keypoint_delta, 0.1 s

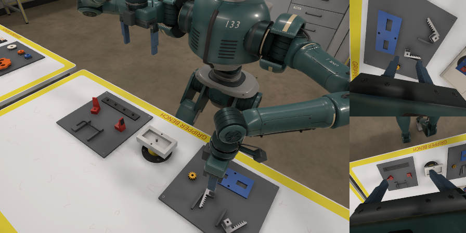R -104 350 713, 0 100 0, 80 0 -59, 110. L 126 558 351, 0 100 0, -47 0 -88, 46. Base. Camera 1459, 2 68 73, 100 -3 0

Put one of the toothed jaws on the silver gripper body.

R500500500 L502522497502500498497500501
